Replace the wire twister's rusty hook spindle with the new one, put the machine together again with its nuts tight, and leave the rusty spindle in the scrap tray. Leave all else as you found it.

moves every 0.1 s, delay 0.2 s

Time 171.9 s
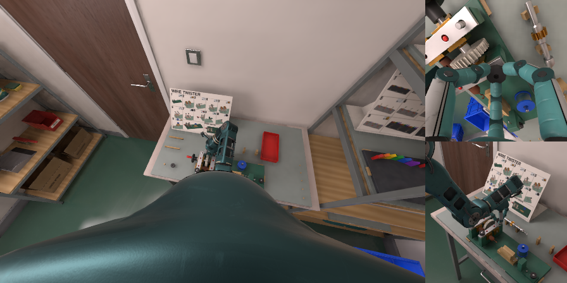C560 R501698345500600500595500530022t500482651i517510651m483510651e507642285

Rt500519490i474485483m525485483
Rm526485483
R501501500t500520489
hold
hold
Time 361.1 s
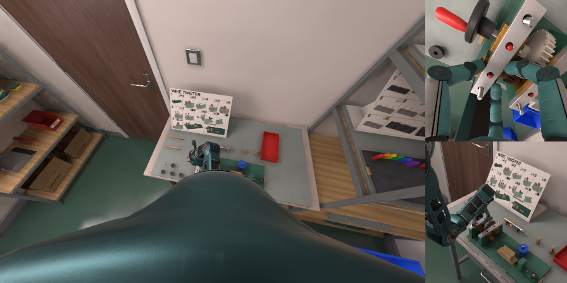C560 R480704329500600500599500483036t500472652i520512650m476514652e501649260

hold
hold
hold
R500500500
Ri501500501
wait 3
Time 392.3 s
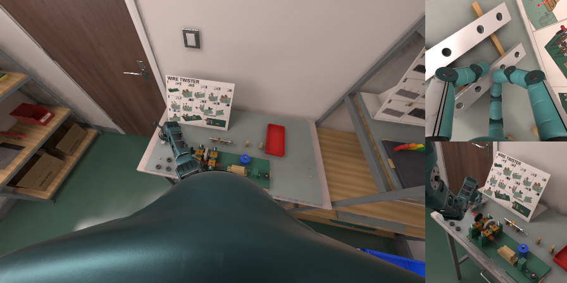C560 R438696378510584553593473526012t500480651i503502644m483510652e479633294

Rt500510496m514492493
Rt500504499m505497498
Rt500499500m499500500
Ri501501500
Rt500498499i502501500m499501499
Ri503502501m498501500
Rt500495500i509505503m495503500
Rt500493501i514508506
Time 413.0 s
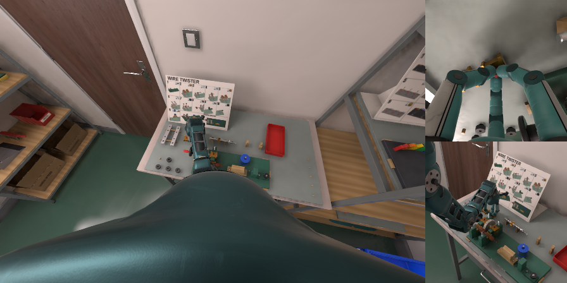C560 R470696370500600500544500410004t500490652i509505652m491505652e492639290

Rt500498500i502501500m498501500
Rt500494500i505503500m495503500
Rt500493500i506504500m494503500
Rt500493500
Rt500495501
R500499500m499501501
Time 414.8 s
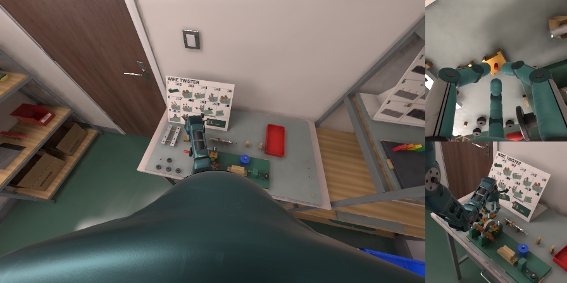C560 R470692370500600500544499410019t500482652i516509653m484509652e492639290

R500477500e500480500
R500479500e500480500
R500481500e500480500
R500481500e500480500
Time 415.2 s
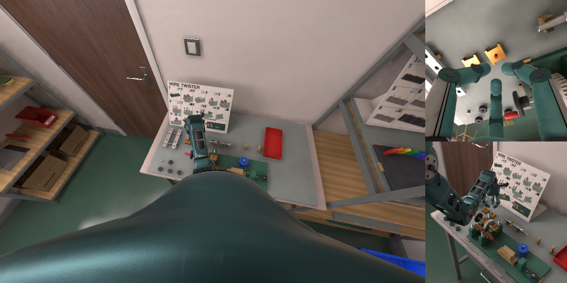C560 R470691370500600500544500410019t500482652i516509653m484509652e492639290

R500481500e500480500
R500480500e500480500
R500483500e500480499
R500490500e500484499
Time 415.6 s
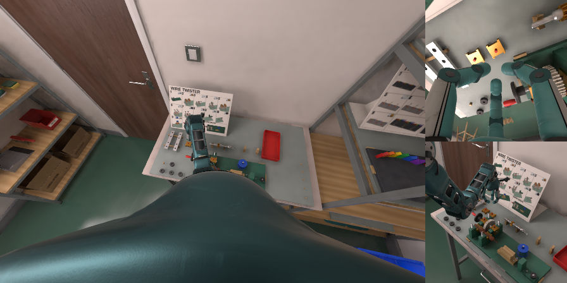C560 R470691370500600500544500410019t500482652i516509653m484509652e492639290

hold
hold
hold
hold
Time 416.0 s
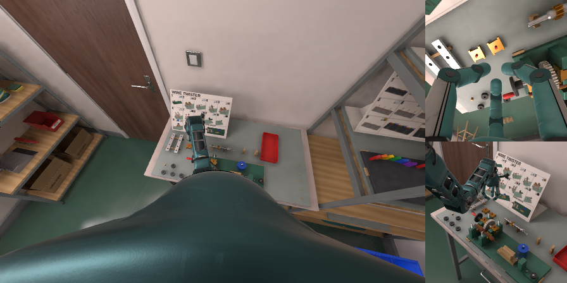C560 R470693370500600500544500410019t500482652i516509653m484509652e492639290

hold
R508499491503493501500t500494500i505503500m495503500
R516499482506486502500t500490500i509505500m491505500
R520500476507483503500
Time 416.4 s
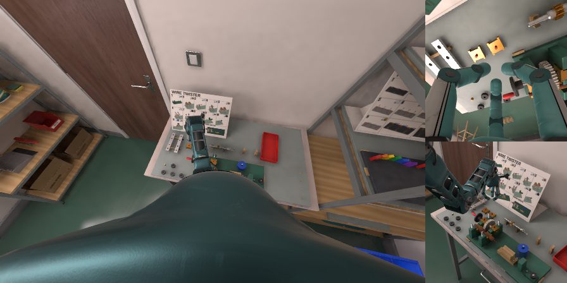C560 R471692370500600500545500411020t500482652i516509653m484509652e493639290

R520500476507483503500
R520500477506483502500
R520500478506483502500
R519500479506483502500
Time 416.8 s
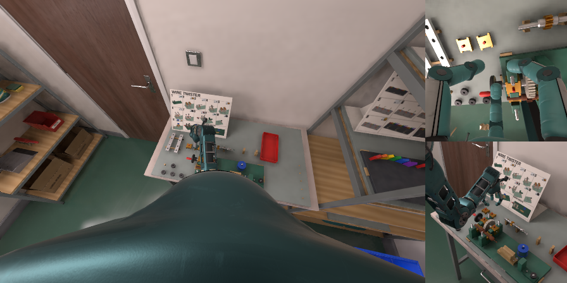C560 R479692361495599510565511425039t500472652i524514653m476514652e498645278

R520501479506483503500
R520500479506483503500
R520499479506484502500
R521501474506485504500
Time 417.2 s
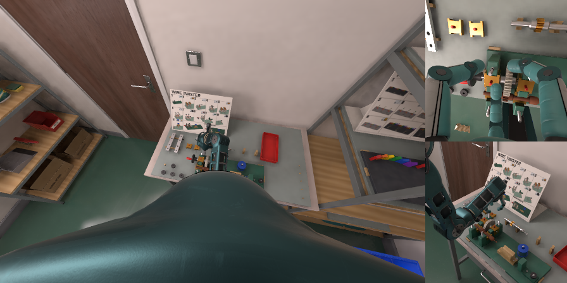C560 R488692351487598517581520446040t500472652i524514653m476514652e503648267

R522503469506486506500
R522503468506486506500
R523503468506486506500
R524504467506486506500
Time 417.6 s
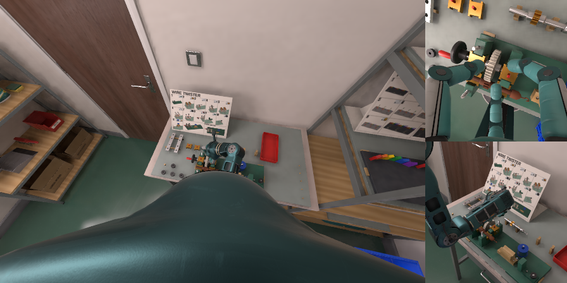C560 R497692340476594523589531468040t500472652i524514653m476514652e504649259

R522505468505487506500
R513513478504491505500
R504522488502495505500
R500526492501496505500
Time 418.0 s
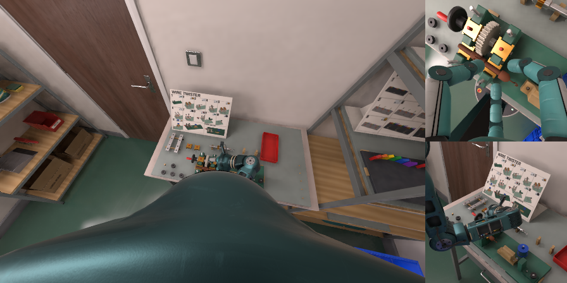C560 R506694327462589527590542489040t500472652i524514653m476514652e505649256

R500524494501497504500
R500514496500498502500
hold
hold
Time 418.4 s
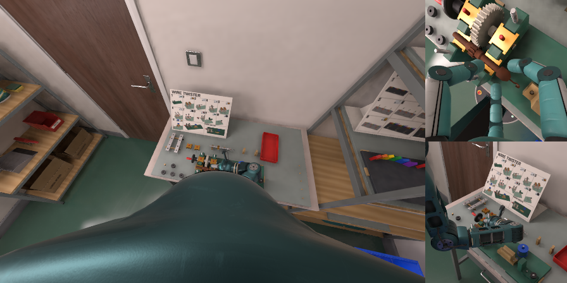C560 R506704323454585527587549495040t500472652i524514653m476514652e507649257

R500500500500500500500
hold
R500500500
R500501500
R499506499
R499510499
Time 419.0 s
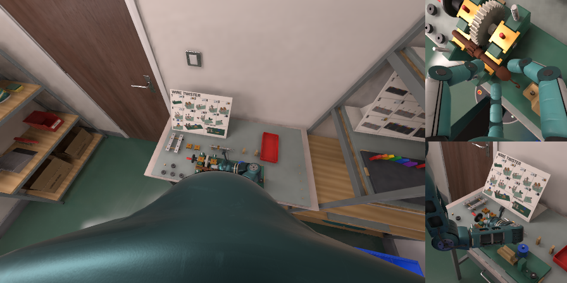C560 R506704323454585526587549495040t500472652i524514653m476514652e507649257

R499512499
R500512500
R500510500
R500506500
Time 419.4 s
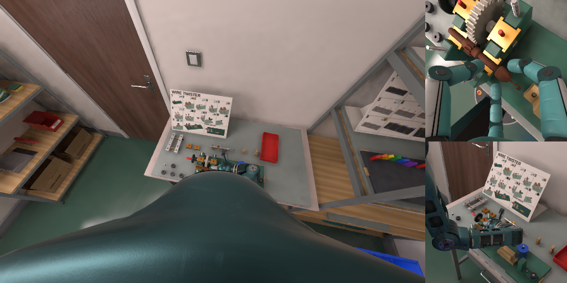C560 R505708323454585526587549495040t500472652i524514653m476514652e508649258

R500503500
hold
hold
Rt500503500i497498500m502499500
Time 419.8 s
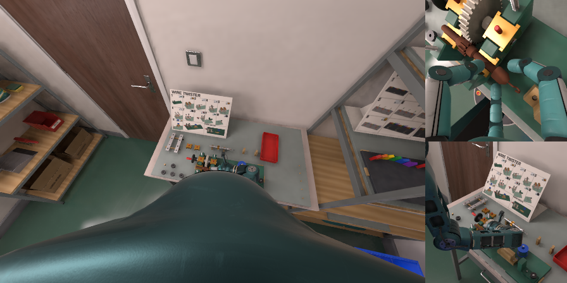C560 R505711323454585526587549495040t500472652i524514653m476514652e508649258

Rt500505500i495497500m504498500
hold
Rt500505500i495497500m504498500
Rt500505500i495497500m504498500
Rt500505500i495497500m504498500
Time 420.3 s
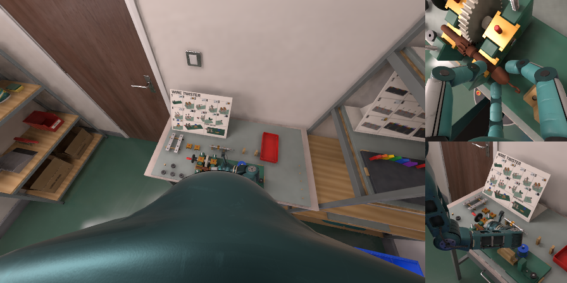C560 R505711323454585526587549495032t500476652i521512653m478513652e508649258

Rt500505500i499499499m504498500
Rt500505500i500500499m501500500
Rt500505500
Rt500505500
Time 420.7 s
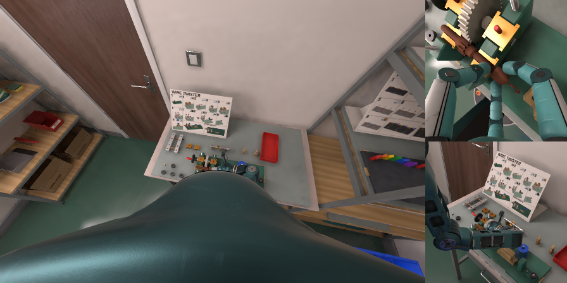C560 R505711323454585526587549495023t500482652i518510653m481511653e508649258

Rt500506500
Rt500504500
Rt500507496i492495496m508495496
hold
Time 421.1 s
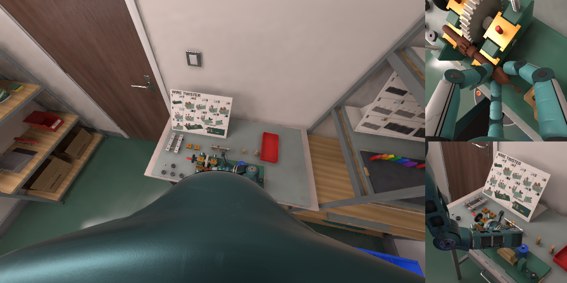C560 R505711323454585527587549495021t500486654i518511653m481511653e508649258

Ri493496497
Rt500504498
R501499500i493496497
R501497500
R500495500
R500493500t500504498i491495496m509495496
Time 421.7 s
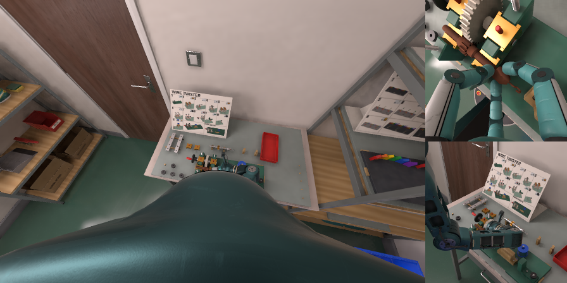C560 R506711323454585526587549495017t500488652i517510652m483510652e508649258

R500491500t500505498i490494496m510495496
R500491500i489494495m511494495
R500492500t500506497i488493494m512493494
R500493500i487493493m514493493
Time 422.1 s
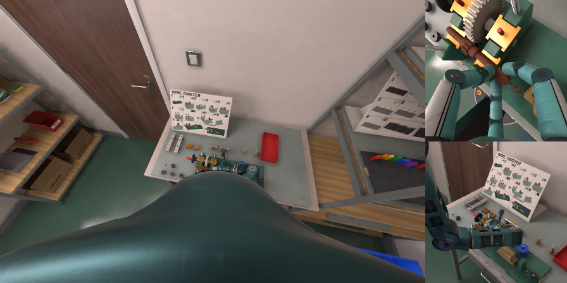C560 R505708322454585526587549495016t500489651i516509652m483510652e507649257

Rt500506497i486493492m515492492
Ri485492491m516492491
Rt500506497i484492491m517491491
Rt500506497i483491491m518491490
